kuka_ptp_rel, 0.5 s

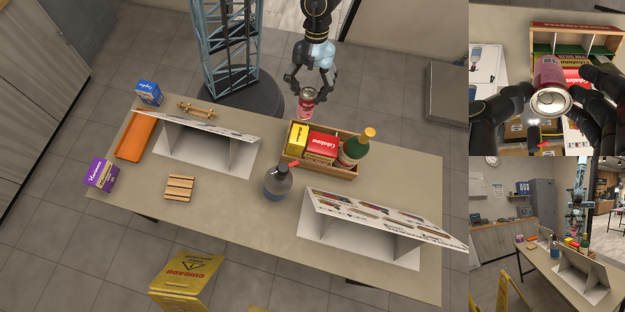R joints -7 34 -11 135 -31 -4 -17, 575 -43 297, 25 -8 -96, 67 73 12, 46, tips 0 -30 175, 30 49 178, 0 39 178, -30 35 177. Torso joints 735. Camera 937 -462 1003, -36 15 -92, 46 89 -4

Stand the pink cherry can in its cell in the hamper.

PTP_REL {A1 -3.45, A2 12.11, A3 -2.87, A4 -2.56, A5 6.09, A6 -9.51, A7 -3.09}
GRIP(30.7)
